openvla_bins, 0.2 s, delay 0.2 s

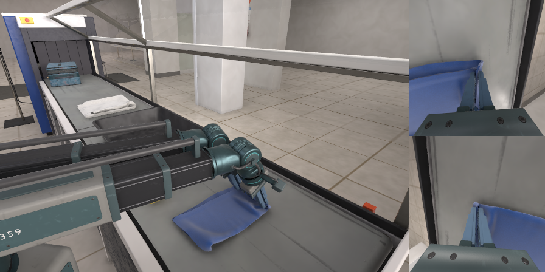R 184 208 718, 36 70 62, -69 65 -32, 4. L 117 170 800, 37 69 62, 69 -65 32, 7. Camera 529, -1 -91 -42

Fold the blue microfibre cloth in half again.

128 128 128 128 128 128 14 128 128 128 128 128 128 18
